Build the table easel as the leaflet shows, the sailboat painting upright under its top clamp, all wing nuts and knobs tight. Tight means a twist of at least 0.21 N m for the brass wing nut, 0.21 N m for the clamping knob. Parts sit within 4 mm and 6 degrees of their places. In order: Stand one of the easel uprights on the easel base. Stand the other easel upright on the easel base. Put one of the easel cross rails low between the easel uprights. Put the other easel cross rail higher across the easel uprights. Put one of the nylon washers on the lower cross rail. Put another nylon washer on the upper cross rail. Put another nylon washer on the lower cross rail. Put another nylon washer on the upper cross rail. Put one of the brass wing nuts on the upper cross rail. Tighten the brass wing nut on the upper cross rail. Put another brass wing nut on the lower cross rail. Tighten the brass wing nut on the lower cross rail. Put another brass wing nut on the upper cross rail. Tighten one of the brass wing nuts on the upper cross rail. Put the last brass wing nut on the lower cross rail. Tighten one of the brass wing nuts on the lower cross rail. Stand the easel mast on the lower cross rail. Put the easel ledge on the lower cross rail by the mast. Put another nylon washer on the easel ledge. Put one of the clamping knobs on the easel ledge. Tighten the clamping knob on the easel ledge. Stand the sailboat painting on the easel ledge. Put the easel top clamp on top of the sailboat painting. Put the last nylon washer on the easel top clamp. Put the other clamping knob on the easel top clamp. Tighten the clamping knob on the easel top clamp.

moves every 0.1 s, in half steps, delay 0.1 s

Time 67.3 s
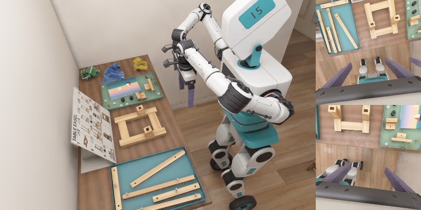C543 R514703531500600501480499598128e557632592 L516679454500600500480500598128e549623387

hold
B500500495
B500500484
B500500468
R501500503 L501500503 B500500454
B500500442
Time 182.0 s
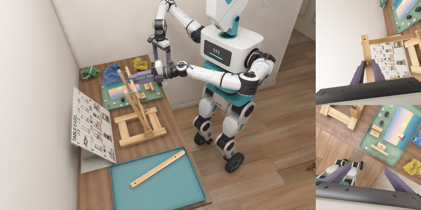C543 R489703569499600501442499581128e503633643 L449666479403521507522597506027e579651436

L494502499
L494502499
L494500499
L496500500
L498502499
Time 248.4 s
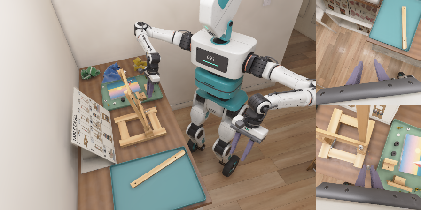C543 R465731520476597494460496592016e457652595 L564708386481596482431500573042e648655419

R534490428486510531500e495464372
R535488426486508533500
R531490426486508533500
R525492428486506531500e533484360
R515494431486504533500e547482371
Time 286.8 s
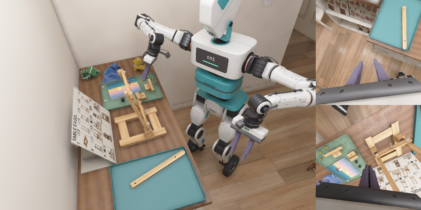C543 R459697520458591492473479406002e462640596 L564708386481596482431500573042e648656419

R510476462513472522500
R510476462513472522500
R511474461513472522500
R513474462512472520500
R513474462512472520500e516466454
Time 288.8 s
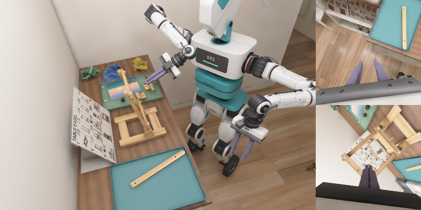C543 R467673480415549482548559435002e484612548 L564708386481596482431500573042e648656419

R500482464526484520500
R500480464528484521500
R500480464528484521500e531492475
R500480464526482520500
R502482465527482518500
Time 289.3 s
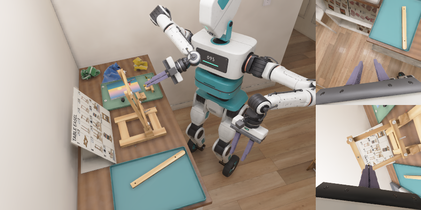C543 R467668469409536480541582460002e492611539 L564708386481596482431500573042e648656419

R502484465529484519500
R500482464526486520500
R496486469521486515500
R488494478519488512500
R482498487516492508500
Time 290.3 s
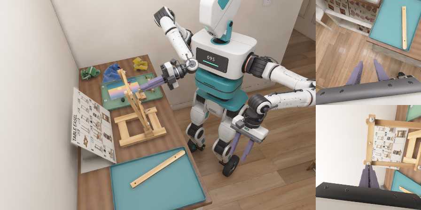C543 R461665457407523473524597501002e495612534 L564708386481596482431500573042e648656419

R485504495508498502500
R490502497
R496502498502500501500
hold
hold
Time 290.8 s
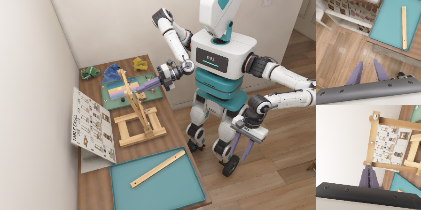C543 R458666456407523473522597507002e494613534 L564708386481596482431500573042e648656419

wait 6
R499498502
R496498503
hold
R496500503
R495500502
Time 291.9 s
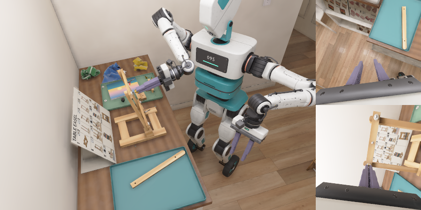C543 R457665456407523473522597507002e494613534 L564708386481596482431500573042e648656419

R494500499
R496502500
R497502501
R497500501
R496500498
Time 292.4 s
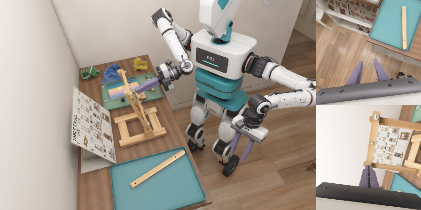C543 R456666456407523473522597507002e493613535 L564708386481596482431500573042e648656419

hold
hold
hold
hold
hold
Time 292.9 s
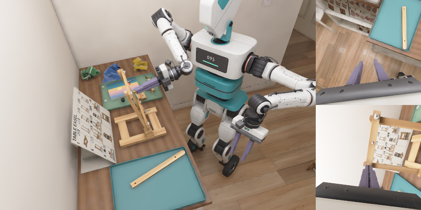C543 R456666456407523473522597507002e493613535 L564708386481596482431500573042e648656419

hold
hold
hold
hold
hold
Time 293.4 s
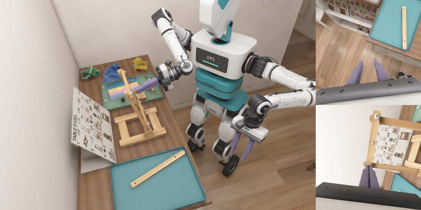C543 R456666456407523473522597507002e493613535 L564708386481596482431500573042e648656419

hold
hold
hold
R500500500464508491500
R500500500428518479500
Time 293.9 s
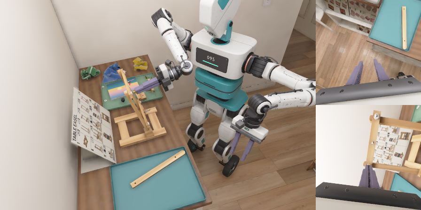C543 R456666456407523473522597507002e493613535 L564708386481596482431500573042e648656419

R500500500413520476500
R499502502413520476500
R499502502413522476500
R498500499413522476500
R499500497415520477500e479522496
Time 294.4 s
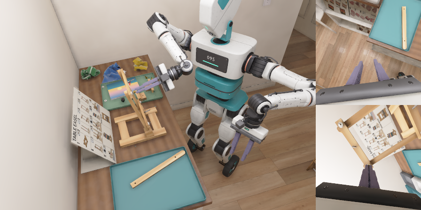C543 R456666456407524472536567436002e486619535 L564708386481596482431500573042e648656419

R500502500415520477500
R502502501413522476500
R500500500413522476500e487516498
R500500500413520476500e496506500
R500500500413520476500e499500502
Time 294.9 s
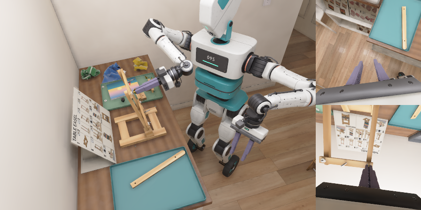C543 R456665456407523472527490404002e480625534 L564708386481596482431500573042e648656419

R498500499413522476500e498504499
R496500498413522476500e498504499
R498502499413520476500e498502499
R500500500413520476500e502496501
R502500501414520475500e497502501
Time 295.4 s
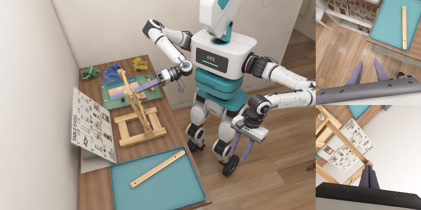C543 R455666456407522472499419441002e480626534 L564708386481596482431500573042e648656419

R500500500420520477500e500498500
R499502502449514485500
hold
R500500500498500499500
Re504494502
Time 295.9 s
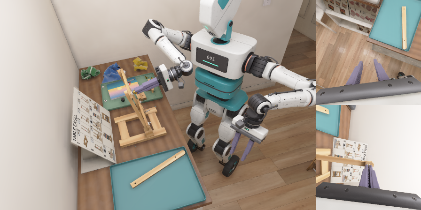C543 R455666457406522473479402493002e480626534 L564708386481596482431500573042e648656419

hold
hold
hold
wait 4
R500500500464508491500e497504501
R500500500431516481500e497504501
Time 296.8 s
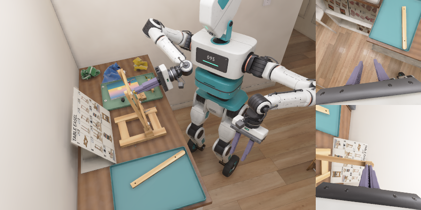C543 R455666457406522472479402493002e480625534 L564708386481596482431500573042e648656419

R498500499421520478500e497502501
R498500499421520478500e500500500
R498500499420520477500e497502501
R498500499420518477500e499502502
R498500499420518477500e497502501
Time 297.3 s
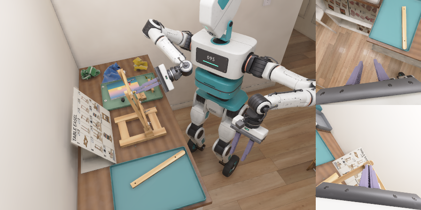C543 R455666456406522473466428560002e480626534 L564708386481596482431500573042e648656419

R498500499419518479500e499500502
R497498501419520479500e497502501
R500498500419520479500e499500502
R498498499419518479500e497500501
R498498499419518479500e499500502
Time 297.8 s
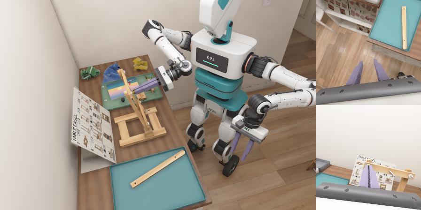C543 R455667456406523474472498596002e479626534 L564708386481596482431500573042e648656419

R498498499419520479500
R500498500425518480500e486522497
R497498501453512487500
hold
R500498500497500501500
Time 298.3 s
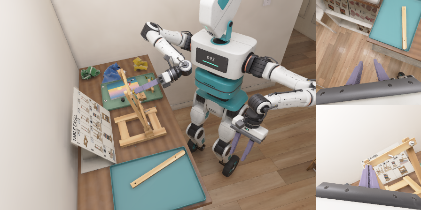C543 R455666456407523473493561579002e477629534 L564708386481596482431500573042e648656419

hold
hold
hold
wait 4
R500500500479506496500
R500500500462510490540
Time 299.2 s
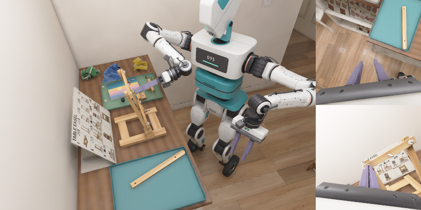C543 R455666456407523473493563577002e477629534 L564708386481596482431500573042e648656419

R499500502472508493500
R499500502490502497500
hold
hold
hold
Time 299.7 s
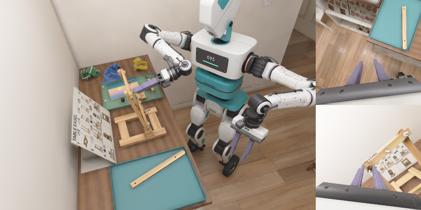C543 R455666456407523473500575566040e475632534 L564708386481596482431500573042e648656419

R501500498507498504500
R500500500541490512500e515478501
R500500500579482522500
R500500500596478526500
R501500498601476526500e529462501
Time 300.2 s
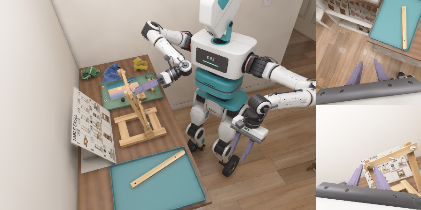C543 R455666456406522473485543589042e478628534 L564708386481596482431500573042e648656419

R501500498601476526500
R502500501598476527500e530466502
R500502500598476527500
R500500500599476526500
R500500500601478526500e533472501
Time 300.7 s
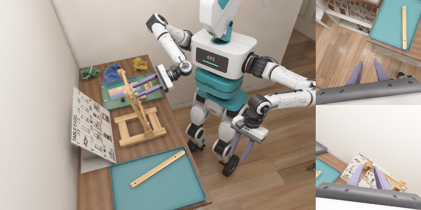C543 R455666456406522473465450579042e485619534 L564708386481596482431500573042e648656419

R499498502600476528500
R502498501598476527500
R502500501598476527500e531478500
R500500500600476528500
R500500500600476528500
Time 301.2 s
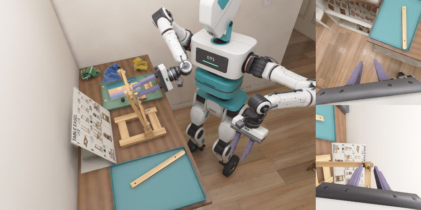C543 R455666456406521472479402497042e494613535 L564708386481596482431500573042e648656419

R500500500598478527500
R498500499598478527500e507496499
R499500497601476526500
R500502500601476526500e496502500
R500500500598476527500
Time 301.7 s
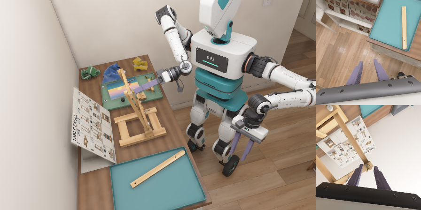C543 R454666456407522472512445417042e498610534 L564708386481596482431500573042e648656419

R500500500598476527500e497500501
R501498498600476528500e500500500
R500500500600476528500
R500500500600476528500e497500501
R502500501599476526500
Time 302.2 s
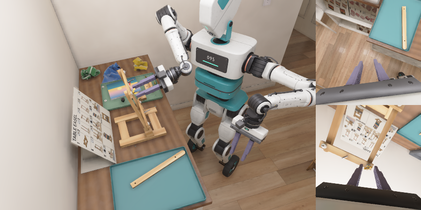C543 R455665456407523472535538414042e499610534 L564708386481596482431500573042e648656419

R499502502599476526500e494502504
R500498500600476528500
R500500500600476528500e499500502
R502498501598476527500e496500503
R499502502599476526500
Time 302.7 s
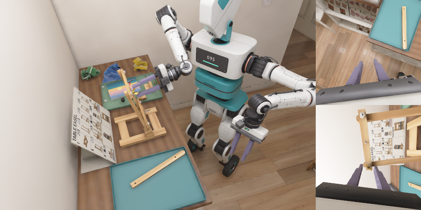C543 R455666456407523473527596491042e499610534 L564708386481596482431500573042e648656419

R500500500593478525500
R501500498559486516500
hold
hold
hold
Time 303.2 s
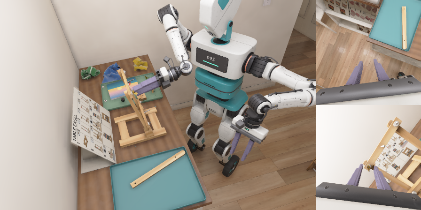C543 R455666455407523473510589544042e501609534 L564708386481596482431500573042e648656419

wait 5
R499500502
R499502502500500500497
hold
hold
R500500500
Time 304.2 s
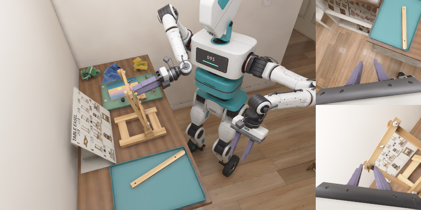C543 R455666456407523473510589544042e501609534 L564708386481596482431500573042e648656419

R500500500500500500497
hold
R500500500500500500497
hold
R500500500500500500497
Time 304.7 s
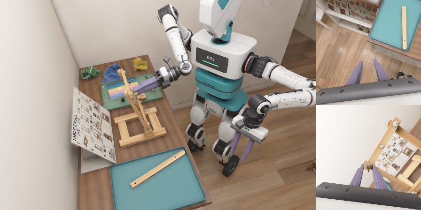C543 R455666456407523473510589544033e501609534 L564708386481596482431500573042e648656419

hold
R500500500500500500497
hold
R500500500500500500497
hold
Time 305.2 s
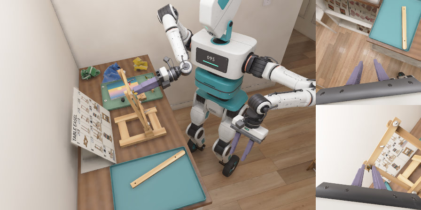C543 R455666456407523473510589544027e501609534 L564708386481596482431500573042e648656419

R500500500500500500497
hold
R500500500500500500497
hold
R500500500500500500497
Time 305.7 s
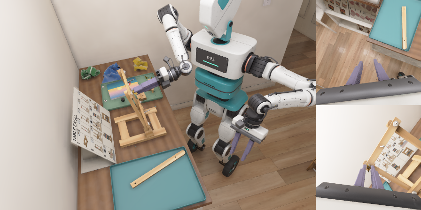C543 R455666456407523473510589544018e501609534 L564708386481596482431500573042e648656419

hold
R500500500500500500497
hold
R500500500500500500497
hold
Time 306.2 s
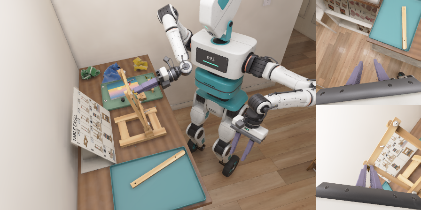C543 R455666456407523473510589544012e501609534 L564708386481596482431500573042e648656419

R500500500500500500497
hold
R500500500495500497497
R500500500461508489500
R498500499425518480500
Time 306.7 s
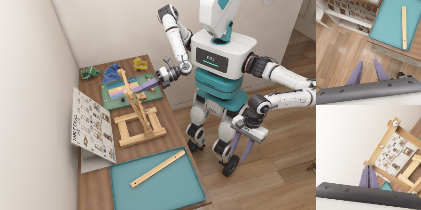C543 R455666456407523473510590542002e501609535 L564708386481596482431500573042e648656419

R497500501410522475507
R499500502408522474500
R499500502407522475500e478514500
R500500500407522475500
R500500500406522473500
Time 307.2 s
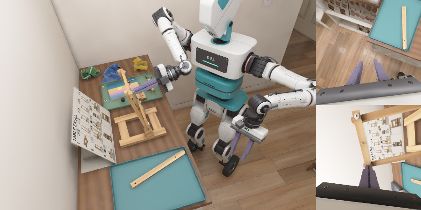C543 R455666456407523472533587463002e494612535 L564708386481596482431500573042e648656419

R498500499406522473500
R500502500408524474500
R501502498407524475500e478522495
R501500498405522475500
R500500500406522473500
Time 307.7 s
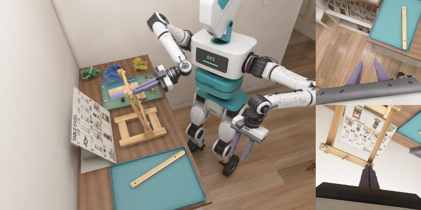C543 R454666456407522472532517407002e486618534 L564708386481596482431500573042e648656419

R499500502408522474500
R500500500408522474500e476528499
R501500498406522473500
R500500500413522476500e492510498
R500500500446514484500
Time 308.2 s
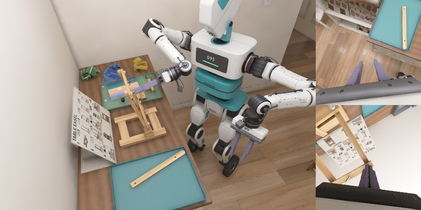C543 R454666456407522471506432427002e479626534 L564708386481596482431500573042e648656419

R502500501480504495500
R500500500
Re506494501
hold
hold
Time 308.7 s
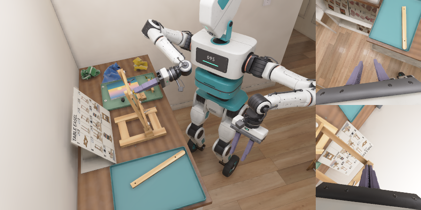C543 R454666457407522472497416445002e479626534 L564708386481596482431500573042e648656419

hold
hold
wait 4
R500500500461510489500e492508498
R500500500421520478500e494508499
R499500502408522474500e500500500
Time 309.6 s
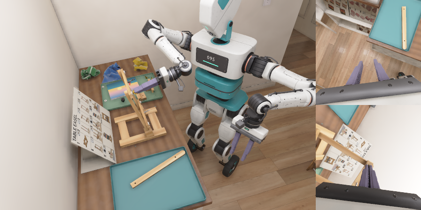C543 R454666457407522472490408463002e479626534 L564708386481596482431500573042e648656419

R500498500408522474500e497502501
R500498500407522475500e500500500
R500500500405524475500e504494500
R502500501405522475500e501498498
R502500501408522474500e502498501
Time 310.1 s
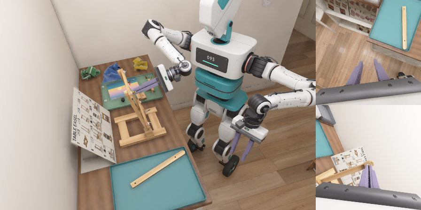C543 R454666457406522473467420550002e479626534 L564708386481596482431500573042e648656419

R500500500408522474500e500502500
R501500498406522473500e500502500
R498500499406522473500e500500500
R498498499406522473500e496504498
R500498500406524473500
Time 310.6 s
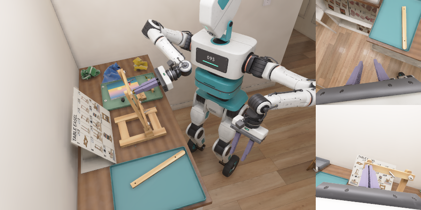C543 R455667456406522473472497596002e479626534 L564708386481596482431500573042e648656419

R500498500405524475500e479532496
R498500499407522475500
R500500500413520476500e480534499
R499500502445512485500
hold
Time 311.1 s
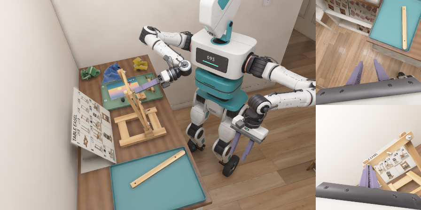C543 R455666456407523473499573568002e474634533 L564708386481596482431500573042e648656419

R500500500498502499500
hold
hold
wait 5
R500500500500500500540
hold
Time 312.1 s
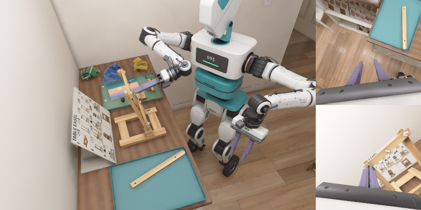C543 R454666456407523473500575566002e473635533 L564708386481596482431500573042e648656419

hold
hold
hold
hold
R500500500504498502500
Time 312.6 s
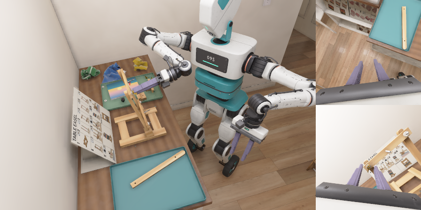C543 R454666456407523473500575566042e473635533 L564708386481596482431500573042e648656419

R500500500538490510500
R500500500577482521500e519466503
R500500500596478528500
R502500501598476527500e528460503
R502500501599476526500
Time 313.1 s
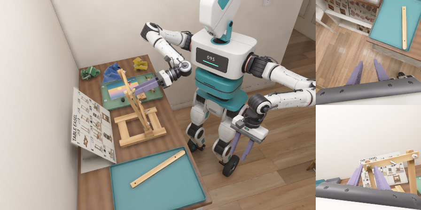C543 R454667456406522473480527594042e477630534 L564708386481596482431500573042e648656419

R502500501601476526500
R500500500601476526500e530464502
R500500500598476527500
R500500500598476527500
R500500500600476528500e531472500
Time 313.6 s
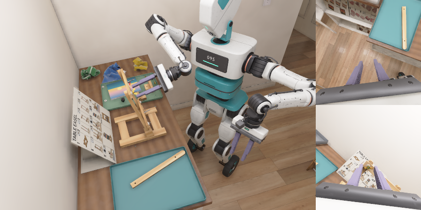C543 R454667456406522473465435568042e484620535 L564708386481596482431500573042e648656419

R500500500600476528500
R502500501599478526500
R500500500599478526500e532478498
R500500500598476527500
R502500501600476528500
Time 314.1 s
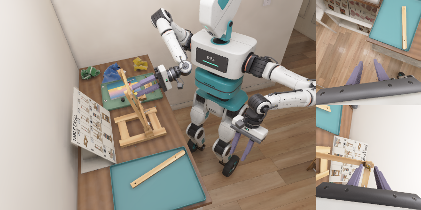C543 R454666457406522472484404479042e492613535 L564708386481596482431500573042e648656419

R499500502600476528500e530482499
R498500499598476527500e513492502
R500500500599476526500
R500500500599476526500e493502501
R502498501600476528500
